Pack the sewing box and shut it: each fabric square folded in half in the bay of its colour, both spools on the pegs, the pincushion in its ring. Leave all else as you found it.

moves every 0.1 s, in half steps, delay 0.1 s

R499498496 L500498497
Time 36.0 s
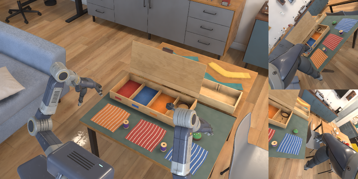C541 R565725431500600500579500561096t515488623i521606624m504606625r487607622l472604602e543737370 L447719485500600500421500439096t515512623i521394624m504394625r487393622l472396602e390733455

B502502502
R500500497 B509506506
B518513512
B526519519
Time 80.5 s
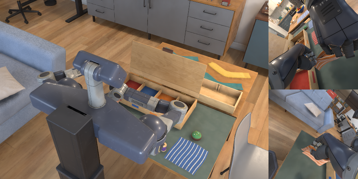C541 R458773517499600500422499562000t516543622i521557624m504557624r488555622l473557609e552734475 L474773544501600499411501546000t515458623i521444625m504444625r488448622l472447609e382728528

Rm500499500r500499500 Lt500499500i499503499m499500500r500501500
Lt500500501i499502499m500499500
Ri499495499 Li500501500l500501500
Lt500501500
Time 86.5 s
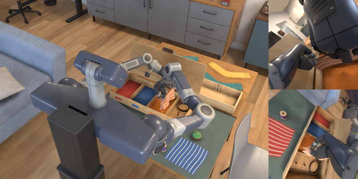C541 R543764533526595484430530565000t515540624i521555626m504555626r488549622l472550609e577720456 L560764560533594495410533529001t515461624i521446626m504445626r488450622l472449609e451728539

R502546496 L505544497
R501542497 L502540496e511514491
R501532497 L501530497e508508495
R499520498 L499518498e507506496
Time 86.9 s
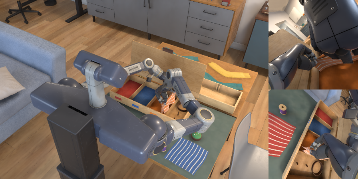C541 R545773532526595484430530565000t515540624i521555626m504555626r488549622l472550609e577726454 L562773559533594495410533529001t515461624i521446626m504445626r488450622l472449609e453732537

L498508497e507504496
L496500498
hold
hold
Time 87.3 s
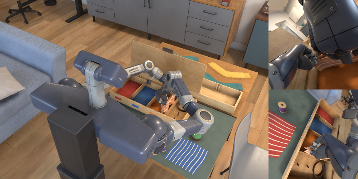C541 R545776532526595484431530565000t515540624i521555626m504555626r488549622l472550609e577727454 L562776559533594495410533529001t515461624i521446626m504445626r488450622l472449609e454733537

hold
hold
R496498498
hold
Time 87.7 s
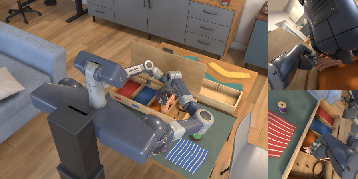C541 R545776532526595484430530565000t515540624i521555626m504555626r488549622l472550609e577727454 L562776559533594495410533529001t515461624i521446626m504445626r488450622l472449609e454733537

hold
L497498499
hold
hold
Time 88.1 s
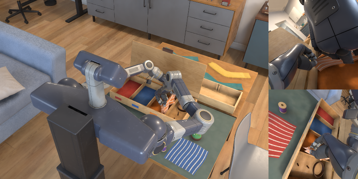C541 R544776532526595484430530565000t515540624i521555626m504555626r488549622l472550609e577727454 L562776560533594495410533529001t515461624i521446626m504445626r488450622l472449609e454733537

hold
hold
R498504501 L498504497
R498510501 L495510496
R496518500 L493516497
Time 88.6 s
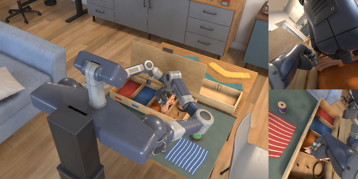C541 R544776533526595484431530565000t515540624i521555626m504555626r488549622l472550609e577728454 L562777560533594495410533529001t515461624i521446626m504445626r488450622l472449609e454733537

R494522502498500501500e494504506 L493520500
R492522503 L493522500
R491520504 L491518501
R489520505 L488516503
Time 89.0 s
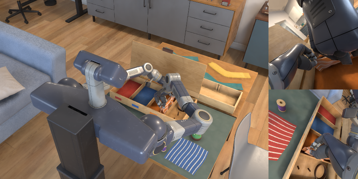C541 R544781533525595483430530565000t515540624i521555626m504555626r488549622l472550609e576729455 L560781560533594495410533529001t515461624i521446626m504445626r488450622l472449609e453735536

R487518506 L484518505
R484516505 L482518505
R483516506 L483516506
R483518506 L483516506
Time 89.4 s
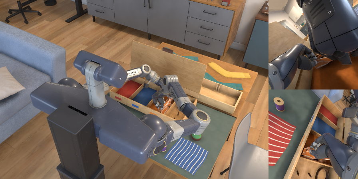C541 R541786535525595483430530565000t515541624i521555626m504555626r488549622l472550609e574731456 L557786561533594495410533529001t515461624i521446626m504445626r488450622l472449609e452738536

R483518506 L483516506
R483516506 L483516506
R485516507 L484516505
R487516506 L484516505
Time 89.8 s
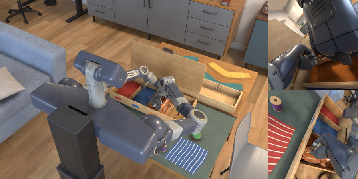C541 R537789537525595483430530565000t515541624i521555626m504555626r488549622l472550609e572733459 L554789563533594495410533529001t515461624i521446626m504445626r488450622l472449609e450740535

R484516505 L484516505
R486514504 L486516504
R486512504 L488514503
R489508502 L489508502
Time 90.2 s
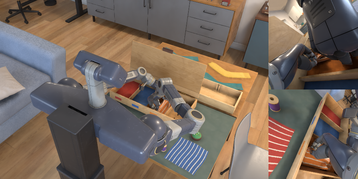C541 R534794538526595483430531565000t515541624i521555626m504555626r488549622l472550609e569735460 L551794565533594495410533529001t515461624i521446626m504445626r488450622l472449609e449742535

R494504502 L493502500
hold
R499500498
hold
hold
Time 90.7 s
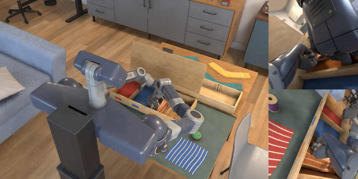C541 R533795539525595483430530565000t515540624i521555626m504554625r488549622l472550609e568735461 L550794565534594495410533529001t515461624i521446626m504445626r488450622l472449609e449742535

R501494494506502506500 L499496498
R505492492511502514500t501500500m500501500r499502500l500503501e518512472 L497492499503500501500t500501501i500499500m500499500r500498500l500497500
R501490494515500519500t500493500i500506500m500506500r499511500l499508501 L497490499t500506501i500493500m500494500r500492500l500492500
R496490498514500522500t500496500i500503500m500503500r500508500l500507500 L494490502t500504500i500496500m500496500l500493500
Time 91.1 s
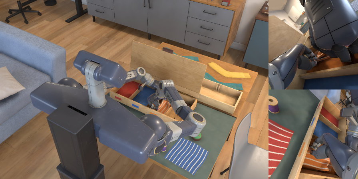C541 R534794539519597488429522567000t515540624i521555626m504555625r487550622l472552609e570737458 L550794566533594496410533530002t515462624i521445626m504444626r488449622l472447609e448742535

R492490503513500520500t500488500i500511500m500510500r500513500l500512500 L489490502t500510500i500490500m500490500r500488500l500488500
R492488505511500517500t500496500i500503500m500503500r500505500l501507500 L486486504t500503500i500498500m500498500r500494500l501494500
R491484504509500513500t500492500i500508500m500508500r500509500l500508500 L486482504t500507500i500493500m500493500r500491500l500492500
R493478504508500512500t500497500i500502500m500502500r500503500l500505500 L486476504t500502500i500498500m500498500r500496500l500496500e490486511
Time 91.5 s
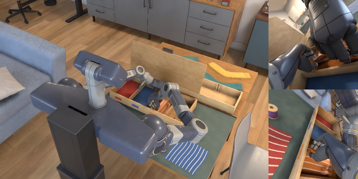C541 R531792540505600497427505568017t515531624i521563626m504563625r487562622l472564610e572742452 L548791567533594496410533529017t515469625i521437626m504437626r488438622l472436609e446742536

R494470502t500495500i500505500m500505500r500506500l500507500 L485468503t500505500i500495500m500495500r500494500l500494500
R494462499m500502500r500503500l500504500 L484460501t500503500i500498500m500498500r500498500l500497500
R496452493t500496500i500503500m500503500r500504500l500504500e511476502 L482452497t500504500i500496500m500497500r500497500l500496500
R496446483i500503500m500503500e517474496 L477444498r500498500
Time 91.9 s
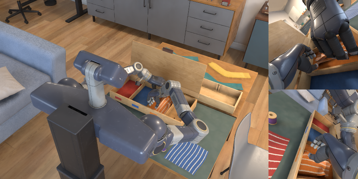C541 R530785540500600500427501568027t515526624i521568626m504568625r487568622l472570610e573741451 L545784568533594496410533529026t515474625i521433626m504432626r488432622l472430609e442739538

R502442466t500496500i499503500m500503500r500503500l500503500e521480482 L467434497t500504500i500496500m500497500r500496500l500496500
R507442448i499503500m500503500r500503500l500503500e526484467 L456428498m500497500
R511446431t500495500i500504500m500504500r500504500l500505500e528488451 L442430495t500505500i500496500m500495500r500495500l500495500
R508454419t500497500l501503500e529496441 L432434491t501503500m500497500r500497500l500498500
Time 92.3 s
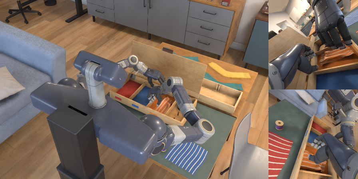C541 R531772532501600500427501568034t515522624i521571626m504571625r487572622l472574610e578737447 L537770568533594497410533529034t514477624i521429626m504429626r488428622l472426609e432735541

R500464412t500494500i500505500m500505500r500505500l501505500e524502434 L425440486t501506500i500495500m500495500r500495500l500495500
R496474412t500497500i500503500m500503500r500503500l500503500e518506436 L424448485t500503500i500497500m500498500r500498500l500498500
R492486432t500495500i500505500m500505500r500505500l500505500e511506450 L439462487t500505500i500495500m500495500r500495500l500495500
R490496454e505506471 L460480490
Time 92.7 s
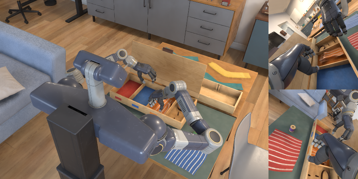C541 R532765514501600500427500568044t514517624i521576626m504576625r487577622l473579610e583736433 L521758565533594497410533529043t515483625i521424626m504424626r488424622l472422609e416731542

R496498479 L482490495
L493496497
hold
hold
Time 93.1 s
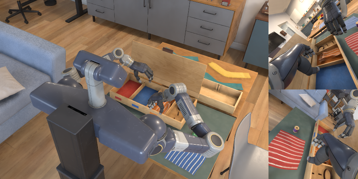C541 R531765510501600500427501568050t514515624i521579626m504579626r487580622l473582610e584737429 L517756564533594496410533529049t515485624i521421626m504421626r488420622l472419609e411730541

L516502495504502502500
L532508491508504505500t500499500i500501500m500501500r500501500l501501500
R499500498 L550516489510504508500
L560522490513504509500t500498500r500502500l500502500e555480512
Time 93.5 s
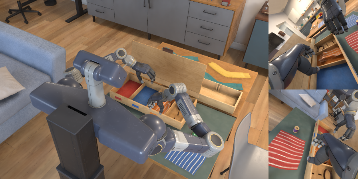C541 R531765510501600500427501568050t514515624i521579626m504579626r487580622l473582610e584737429 L521757564532595498410531532049t515485624i521421626m504421626r488420622l472419609e414730542

L563526491515504509500t500494499i499502499m500502499
L558528491515504509500t500499500i500501500m500501500r500502500l500502500
L554532492513504509500t500496500i500503500m500502500
L549536495512504507500t500501500i500502500m500502500r500502500
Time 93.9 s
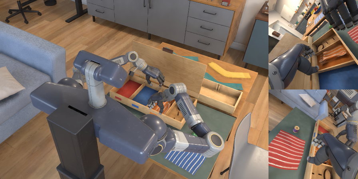C541 R531765510501600499427501568050t514515624i521579626m504579626r487580622l473582610e584737429 L535764562524597508409519538044t515482624i521423625m504423625r488423622l472421609e427726544

L546538497510502505500t500496500
L541540497510502505500t500501500l500501500
L537542498510504505500e548502490
L533546500510504505500t500501500r500501500
